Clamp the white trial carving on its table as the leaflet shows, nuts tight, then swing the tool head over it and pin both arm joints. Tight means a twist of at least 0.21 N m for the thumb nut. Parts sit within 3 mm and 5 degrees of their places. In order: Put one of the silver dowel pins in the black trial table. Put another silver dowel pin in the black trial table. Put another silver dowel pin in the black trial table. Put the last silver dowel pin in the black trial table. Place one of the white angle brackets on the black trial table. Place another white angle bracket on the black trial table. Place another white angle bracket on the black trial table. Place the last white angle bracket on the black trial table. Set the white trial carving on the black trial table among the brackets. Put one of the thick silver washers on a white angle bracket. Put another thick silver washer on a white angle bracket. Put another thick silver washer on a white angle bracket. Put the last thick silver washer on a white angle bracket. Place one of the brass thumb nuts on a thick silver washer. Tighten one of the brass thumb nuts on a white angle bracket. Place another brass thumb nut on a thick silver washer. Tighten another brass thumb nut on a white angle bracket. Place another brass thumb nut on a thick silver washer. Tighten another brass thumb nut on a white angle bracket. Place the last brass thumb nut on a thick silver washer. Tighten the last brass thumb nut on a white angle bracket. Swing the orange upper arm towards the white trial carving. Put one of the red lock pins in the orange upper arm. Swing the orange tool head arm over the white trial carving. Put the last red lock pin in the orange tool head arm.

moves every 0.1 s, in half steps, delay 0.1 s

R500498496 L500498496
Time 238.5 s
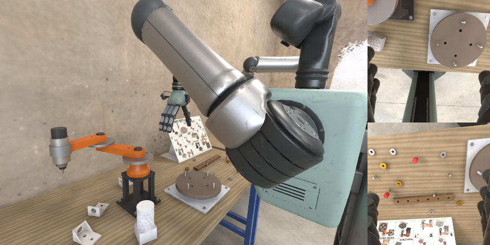C511 R582542486500600500435500424126t500425645i523574647m500574647r477574647e651467461 L495539430500600500565500576126t500576645i523426647m500426647r477426647e481465357

R499494497 L500496496
R501486498e497488501 L499488497e501490503
R502476496e498478504 L501476498e501478503
R500466496e498466504 L502466496e501468503
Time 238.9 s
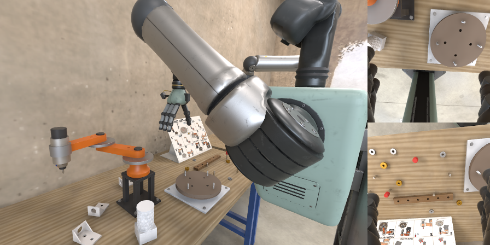C511 R582540486500600500435500424126t500425645i523574647m500574647r477574647e651465461 L495536430500600500565500576126t500576645i523426647m500426647r477426647e482462357

R500458496e496458500 L502458496e501462503
R500448496e495454497 L500448496e504456502
R499446497e495452497 L500446496e506454501
R501452498e496456500 L500454496e504458502
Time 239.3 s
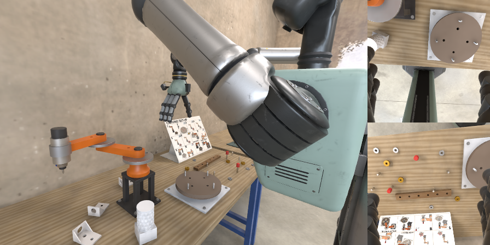C511 R582528486500600500435500424126t500425645i523574647m500574647r477574647e651455460 L495525430500600500565500576126t500576645i523426647m500426647r477426647e482452357

R502458496e497458501 L499458497e503462504
R500462496e498462504 L501462498e500464504
R500460496e496460503 L501460498e500462504
R502456496e497458501 L500458496e501460503
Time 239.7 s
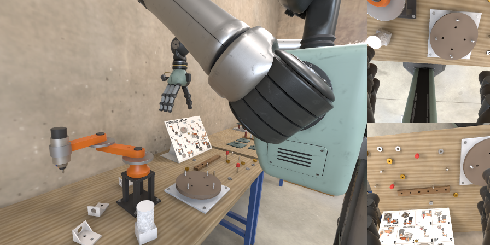C511 R582521486500600500435500424126t500425645i523574647m500574647r477574647e651446460 L495517430500600500565500576126t500576645i523426647m500426647r477426647e482444357

R502456496e497458501 L500458496e501460503
R500458496e496458503 L500458496e501460503
R500458496e496458503 L500458496e501460503
R499456497e496456503 L500456496e501458503
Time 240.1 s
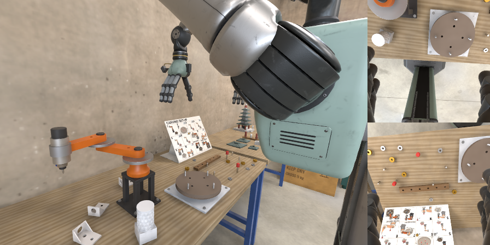C511 R582510486500600500435500424126t500425645i523574647m500574647r477574647e651437460 L495507430500600500565500576126t500576645i523426647m500426647r477426647e482435357

R499456497e496456503 L502456496e501458503
R500454496e497456501 L502456496e503458504
R502456496e497458501 L499458497e500460504
R502456496e496458503 L500458496e500460504
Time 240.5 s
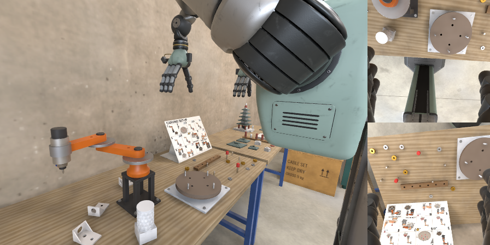C511 R582502486500600500435500424126t500425645i523574647m500574647r477574647e651428460 L495499430500600500565500576126t500576645i523426647m500426647r477426647e482425357

R500458496e496458503 L500458496e501460503
R500458496e496458503 L500456496e503460504
R499460497e496460503 L500460496e500462504
R499468497e497464505 L502470496e497466505
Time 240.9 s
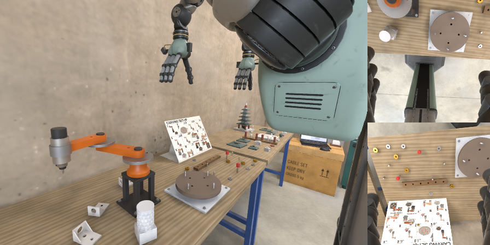C511 R582493486500600500435500424126t500425645i523574647m500574647r477574647e651419461 L495489430500600500565500576126t500576645i523426647m500426647r477426647e482416357

R502482496e499476506 L502482496e497478505
R502492496
hold
hold
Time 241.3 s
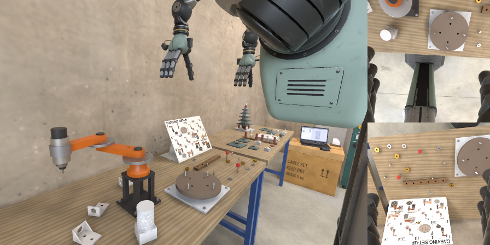C511 R582492486500600500435500424126t500425645i523574647m500574647r477574647e651416461 L495488430500600500565500576126t500576645i523426647m500426647r477426647e481414357

hold
hold
L500498496 B500499500
B503494500
B508485500
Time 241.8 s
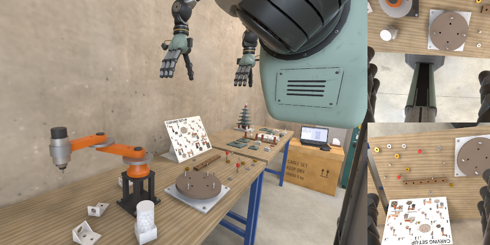C511 R582491487500600500435501424126t500425645i523574647m500574647r477574647e652416462 L495488431500600501565499576126t500576645i523426647m500426647r477426647e482413358

B513475500
B518466501
B522458501
B525451500
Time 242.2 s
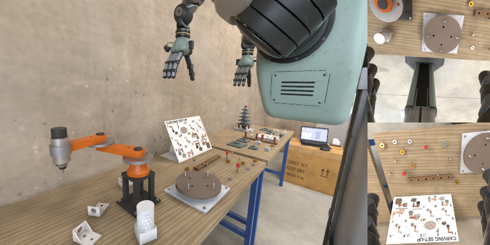C511 R585491502500600500435501424126t500425645i523574647m500574647r477574647e654416478 L498488446500600501565499576126t500576645i523426647m500426647r477426647e485414374

B527447500
B529444501
B529443501
B529444501
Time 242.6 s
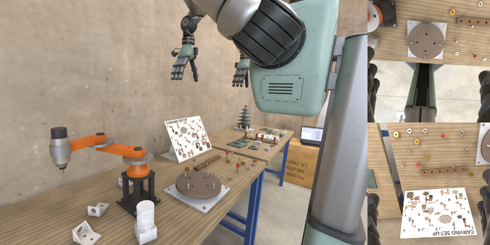C511 R592491532500600500435500424126t500425645i523574647m500574647r477574647e661416504 L506488476500600500564500577126t500576645i523426647m500426647r477426647e491413400

B528447501
B526450501
B522457500
B518465500
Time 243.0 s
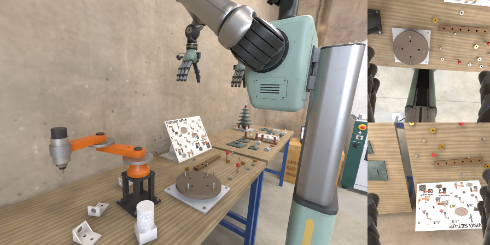C511 R597492556500600500435500424126t500425645i523574647m500574647r477574647e666416527 L510488499500600500564500577126t500576645i523426647m500426647r477426647e496413422

R500494488 B514473500
B509483501
B504492500
hold
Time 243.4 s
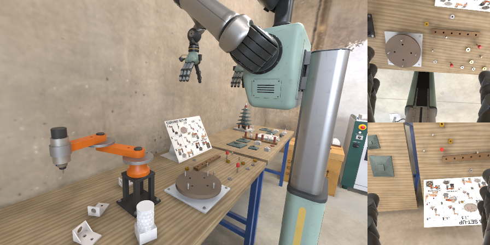C511 R598491562500600500435500424126t500425645i523574647m500574647r477574647e668416537 L512488505500600500564500577126t500576645i523426647m500426647r477426647e498413431

hold
hold
hold
hold
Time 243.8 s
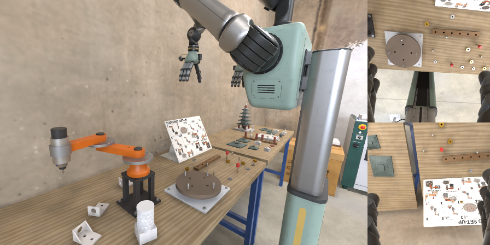C511 R598491561500600500435500424126t500425645i523574647m500574647r477574647e668416537 L512488505500600500564500577126t500576645i523426647m500426647r477426647e499413432

Li500499500r500499500
Li500492496r500492496
Li500483492r500483492
Li500481489r500481489
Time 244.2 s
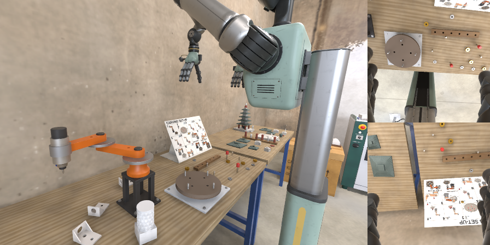C511 R598491562500600500435500424126t500425645i523574647m500574647r477574647e668416537 L512488505500600500564500577126t500576645i523414642m500426647r477414642e498413432

hold
Li500491493r500491493
hold
hold
